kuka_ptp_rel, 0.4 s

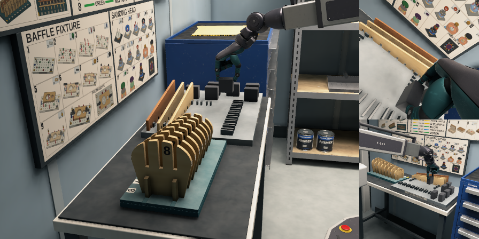R joints 22 79 89 13 -44 -22, 681 -203 140, 0 0 -100, 99 -11 0, 26, tips 15 14 122, 15 78 123, 7 33 71, -8 28 64, -17 31 57. Torso joints 687. Base. Camera 625 1204 518, 16 -92 -36, -99 -15 -4

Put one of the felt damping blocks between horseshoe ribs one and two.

PTP_REL {A1 -9.12, A2 1.31, A3 -6.6, A4 -7.91, A5 0.18, A6 13.18}
GRIP(11.1)
